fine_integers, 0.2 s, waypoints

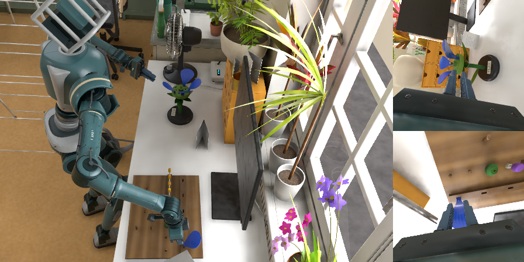R 188 -696 826, 16 -6 -99, 38 92 0, 24. L 402 109 945, 54 -80 -24, -14 20 -97, 11. Base. Camera -127 -1315 2111, 35 61 -71, 89 -44 6
18814,-69565,82590,5805,29175,-484,2392,40152,10930,94535,-6561,21279,-16629,1108,0,0,0

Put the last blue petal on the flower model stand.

19180,-69643,80546,6147,29110,-515,2392,40142,10936,94591,-6555,21275,-16629,1108,11,-2,-3
